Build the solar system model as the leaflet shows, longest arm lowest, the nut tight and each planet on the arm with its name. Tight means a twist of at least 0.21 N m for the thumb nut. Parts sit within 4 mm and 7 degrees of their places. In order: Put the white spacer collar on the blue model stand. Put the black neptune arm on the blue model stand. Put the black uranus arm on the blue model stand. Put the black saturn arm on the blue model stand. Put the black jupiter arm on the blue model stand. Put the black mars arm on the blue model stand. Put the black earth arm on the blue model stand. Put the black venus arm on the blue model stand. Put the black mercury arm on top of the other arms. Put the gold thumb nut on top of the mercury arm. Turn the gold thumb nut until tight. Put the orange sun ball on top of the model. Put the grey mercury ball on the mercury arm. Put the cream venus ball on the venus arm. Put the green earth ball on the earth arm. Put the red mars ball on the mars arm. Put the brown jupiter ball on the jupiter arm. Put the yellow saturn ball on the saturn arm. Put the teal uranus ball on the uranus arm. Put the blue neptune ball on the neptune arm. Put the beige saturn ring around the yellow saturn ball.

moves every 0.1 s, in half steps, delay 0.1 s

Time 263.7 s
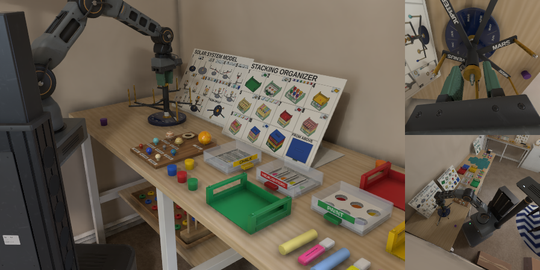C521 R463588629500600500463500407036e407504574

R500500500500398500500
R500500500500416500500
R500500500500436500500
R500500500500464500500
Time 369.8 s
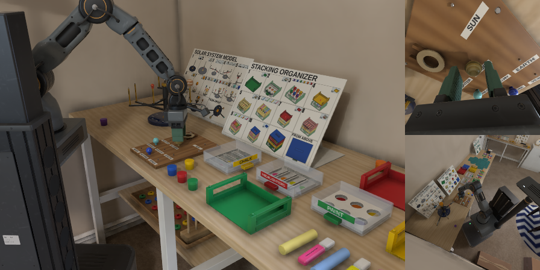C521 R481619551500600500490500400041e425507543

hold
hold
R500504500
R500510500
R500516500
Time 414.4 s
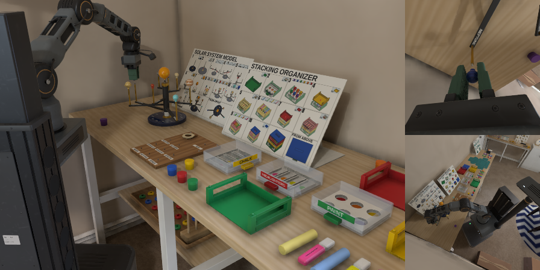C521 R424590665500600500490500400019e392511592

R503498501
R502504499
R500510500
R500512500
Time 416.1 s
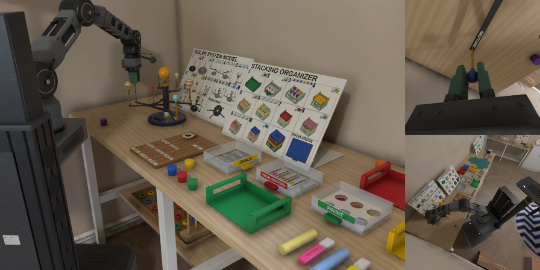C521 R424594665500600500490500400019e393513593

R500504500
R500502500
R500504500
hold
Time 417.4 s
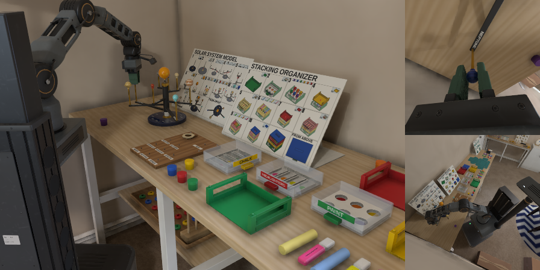C521 R424595665500600500490500400019e393513593

R499508498
R499508498
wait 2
R499506498
R501504497
R501502497
R501500497
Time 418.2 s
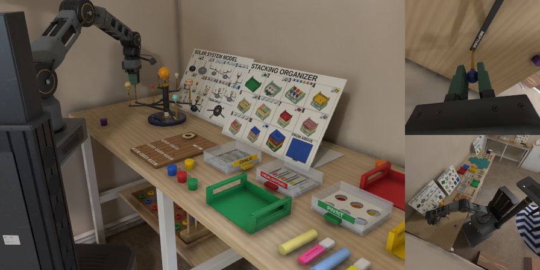C521 R424595665500600500490500400019e393513593

hold
R499500498
R501498497
hold
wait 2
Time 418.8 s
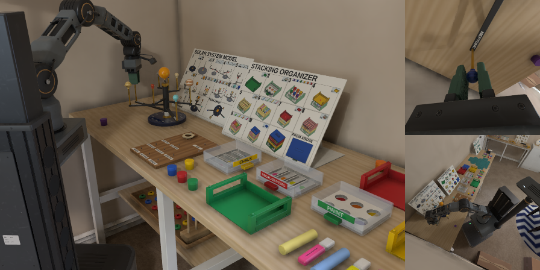C521 R424595665500600500490500400019e393513593

R502500499500500500537
hold
hold
hold
hold
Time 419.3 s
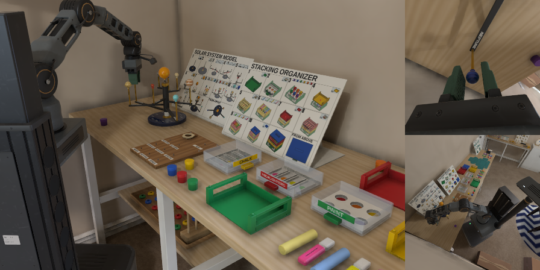C521 R424595665500600500490500400040e393513593

hold
hold
hold
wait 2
R498488501
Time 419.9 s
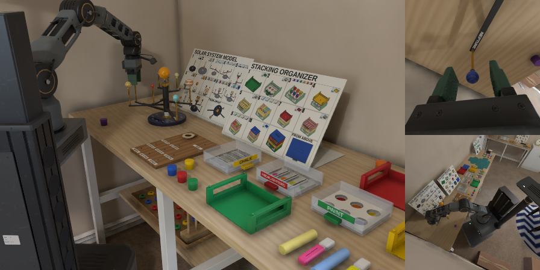C521 R424595665500600500490500400056e393513593

R498474501
R497458499
R499450498
R501438497
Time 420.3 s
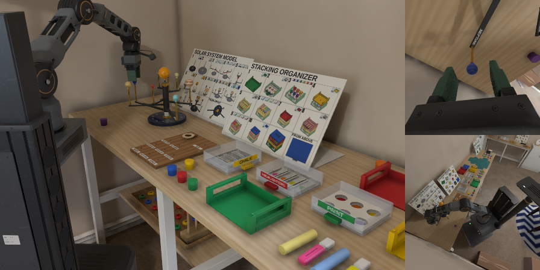C521 R424586665500600500490500400056e392510591

R506432492498498501500
R516442465498492501500
R526464437500486500500
R534480416500482500500
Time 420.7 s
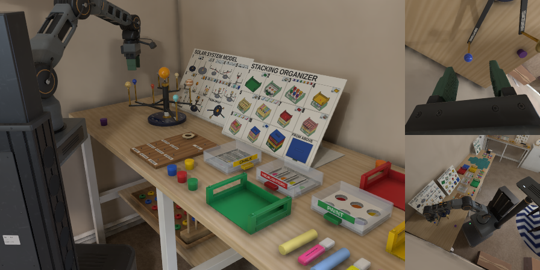C521 R427576658500600500496500400056e391504585

R538486406500480500500
R539492404500478500500
R538492406500478500500
R540492408498478501500
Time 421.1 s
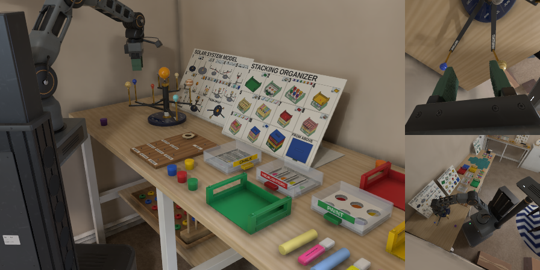C521 R436574637500600501513501401056e391495572

R543492409498480501500
R549494409497482499500
R552498412499482498500
R555502415500482500500
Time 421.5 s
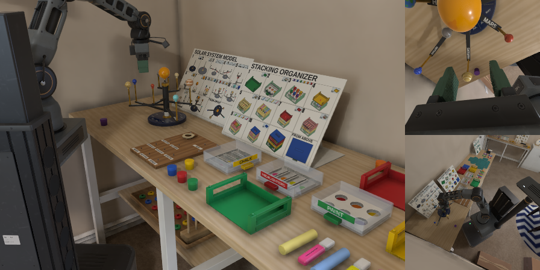C521 R446573618500600501526501404056e392490562

R557504415498484501500
R560504416498484501500
R562502418499484498500
R565504419499484498500
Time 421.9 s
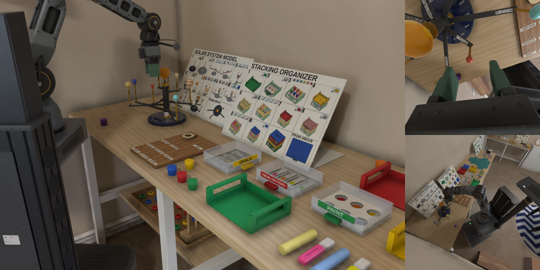C521 R459574601500600501538501407056e395489556

R565504419500484500500
R562506418498484501500
R560506416497484499500
R556508417499484498500
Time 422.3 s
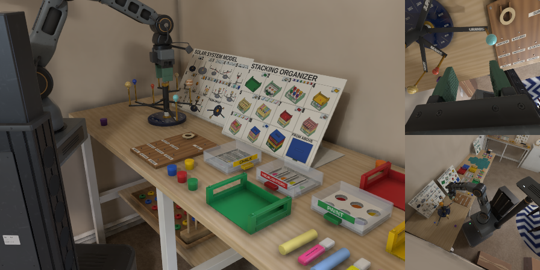C521 R471575583500600500548500412056e400491551

R556514419500486500500
R559532433500488500500
R558554450499488498500
R554572464499490498500
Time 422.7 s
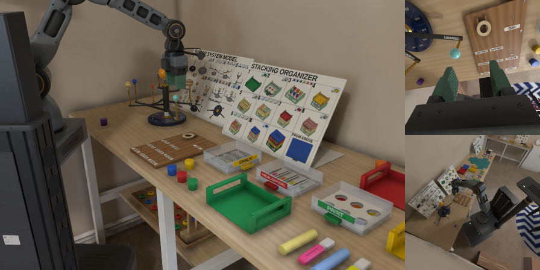C521 R482581571500600501555501417056e409495548

R546582473498492501500
R527588487
R512594498499498498500
R501590504
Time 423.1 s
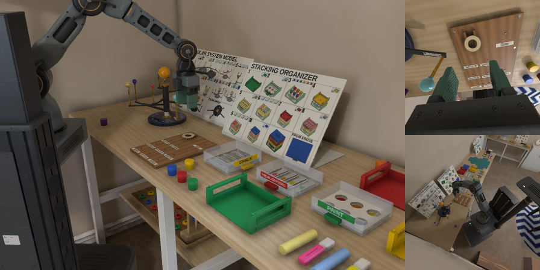C521 R488601568500600500559500419056e420503549

R499580504
R501566502
R502554499
R502540499
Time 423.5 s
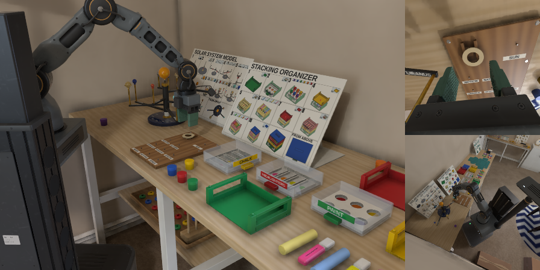C521 R488614568500600500559500419056e426509551

R500530500
R498520501
R498516501
R500514500
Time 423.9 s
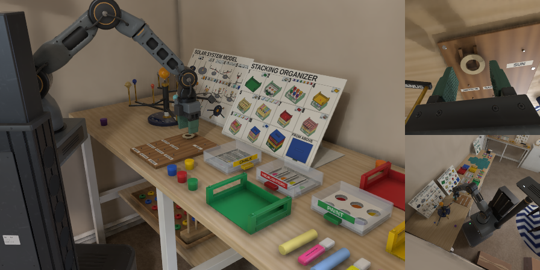C521 R488619568500600500559500419056e428512552

R500512500
R499510498
hold
R500504500
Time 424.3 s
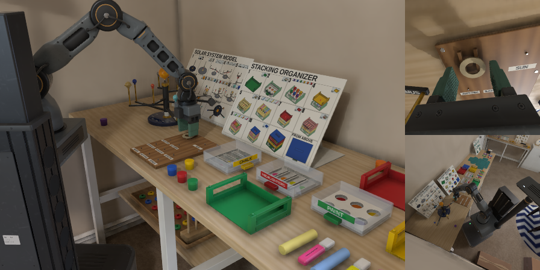C521 R488621568500600500559500419056e429513552

hold
hold
hold
R500502500
R498506501
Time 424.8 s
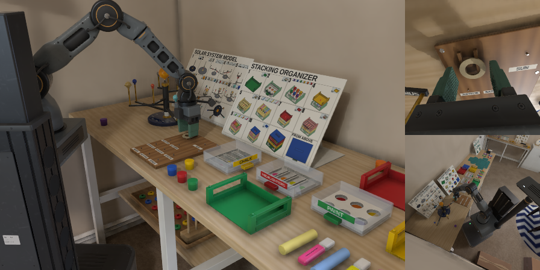C521 R488622568500600500559500419056e429513552

R498512501
R498516501
R500514500
R500510500
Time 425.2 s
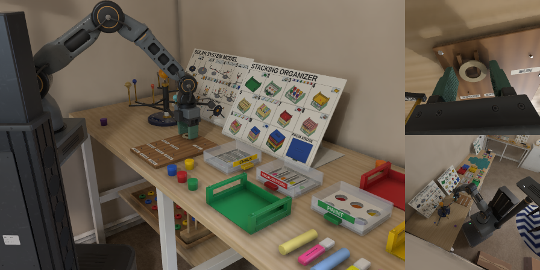C521 R488624568500600500559500419056e430515552

hold
R500502500
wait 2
R500500500500500500497
hold
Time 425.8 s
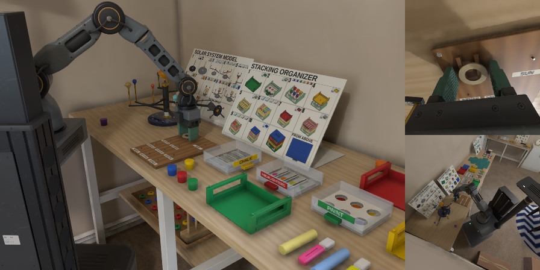C521 R488625568500600500559500419056e430515552

hold
R500500500500500500497
hold
R498500501500500500497
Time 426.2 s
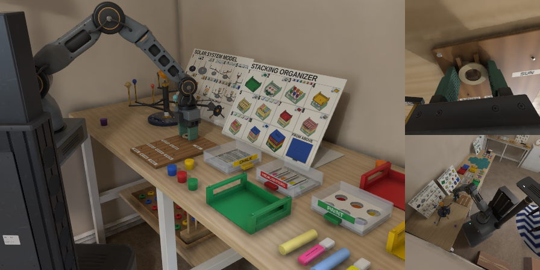C521 R488625568500600500559500419050e430515552

hold
R500498500500500500497
hold
R500500500500500500497
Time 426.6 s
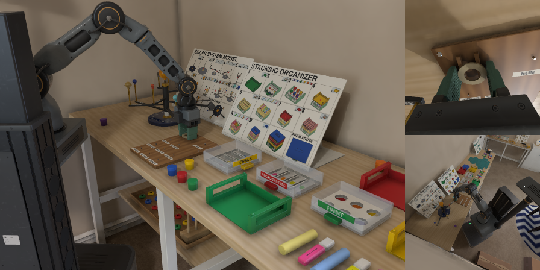C521 R488625568500600500559500419046e430515552

hold
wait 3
R502490499
R502478499
R500462500
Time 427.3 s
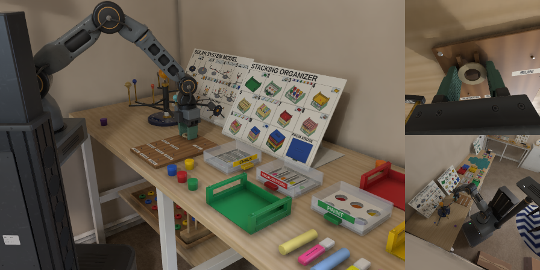C521 R488623568500600500559500419045e429514552

R497450499
R493436498
R488428495
R480420490500498500500
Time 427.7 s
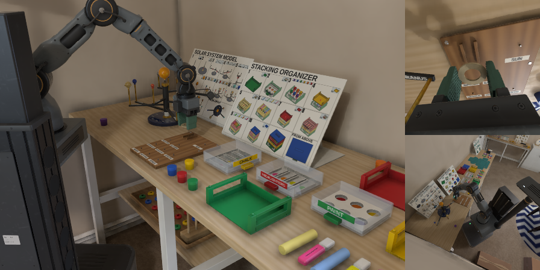C521 R486608567500600500559500419045e423507550

R474414485500496500500
R465414490501496502500
R458420499501496502500
R445434517498494501500
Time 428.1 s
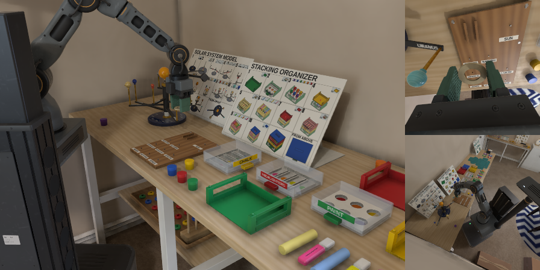C521 R480593566500600501561500421045e412496547

R434448536498494501500
R427454548500494500500
R425458553501494502500
R426462559501492502500
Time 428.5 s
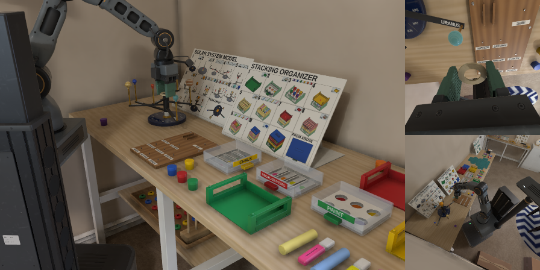C521 R465582574501600500564500424045e398489548

R430472564501492502500
R435484573501492502500
R437494579501494502500
R440498582500494500500
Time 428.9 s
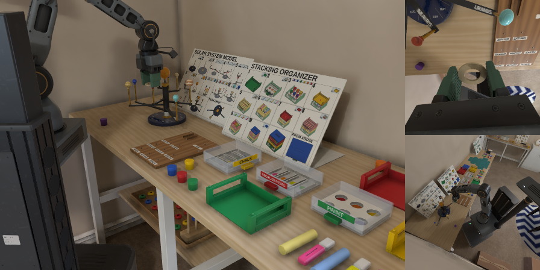C521 R452578589500600500569500427045e390486549

R442498581500492500500
R442498583501492502500
R443500585501492502500
R443502585500494500500
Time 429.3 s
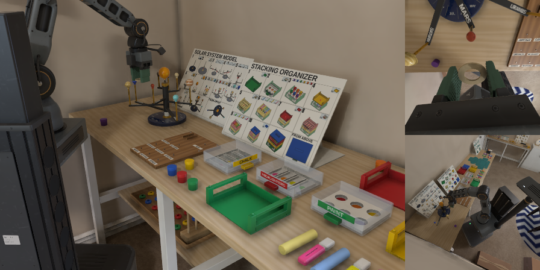C521 R439578605500600499572500431045e387486554

R443502585502494499500
R449508577503494501500
R454512567
R462516554500496500500
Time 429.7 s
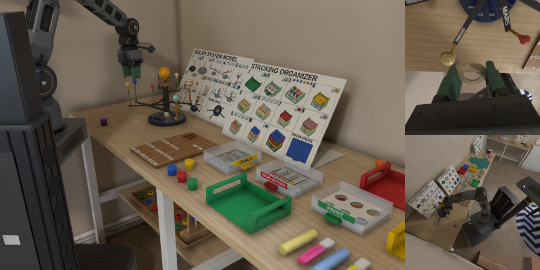C521 R429579621500600500575500434045e386488561

R470514543
R478512530
R488508521
R493512511
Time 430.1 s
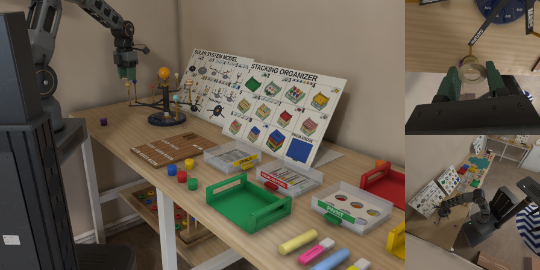C521 R423582628500600500576499435045e385490565

R499516503
R501516497
R502514499
R502510499
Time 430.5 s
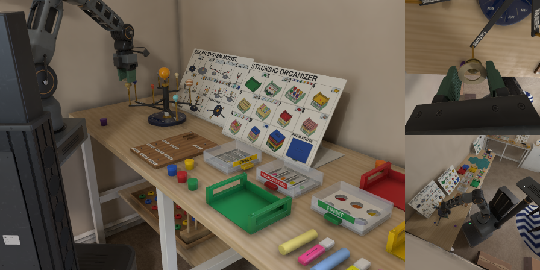C521 R424585628500600500576500435045e386490566

R500506500
R500504500
hold
hold
